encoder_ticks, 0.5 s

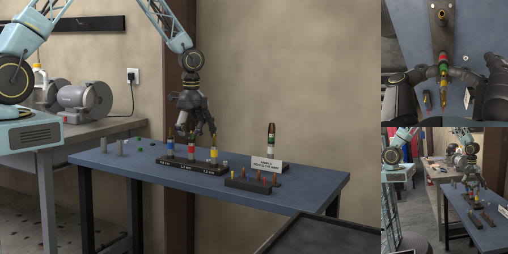R joints -2 34 -20 113 21 35 -40, 653 -142 115, 3 1 -100, 99 15 3, 14, tips 0 -21 158, 30 94 176, 0 16 160, -30 95 176. Torso joints 559. Camera -339 -1160 449, 68 70 -20, 72 -69 0
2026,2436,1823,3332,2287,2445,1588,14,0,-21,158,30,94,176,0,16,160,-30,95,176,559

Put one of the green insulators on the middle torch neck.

2029,2440,1827,3333,2290,2438,1585,20,0,-25,158,30,94,176,0,20,160,-30,95,176,559
